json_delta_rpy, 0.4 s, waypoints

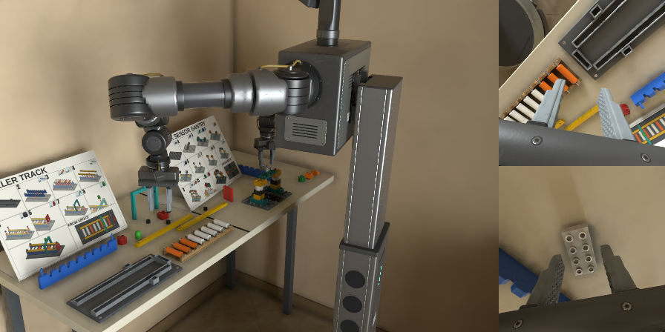R 465 -595 41, 0 0 -100, -64 -77 0, 46. L 441 300 208, 0 0 -100, 92 39 0, 41. Base. Camera -340 1410 855, 38 -85 -36, -91 -41 2

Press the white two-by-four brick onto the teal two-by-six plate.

{"right": {"position": {"x": 1.2, "y": 1.1, "z": -22.2}}, "left": {"position": {"x": 0.1, "y": 0.1, "z": -0.2}}, "base": {"forward": -0.1, "left": 0.0, "turn_left": 0.0}}
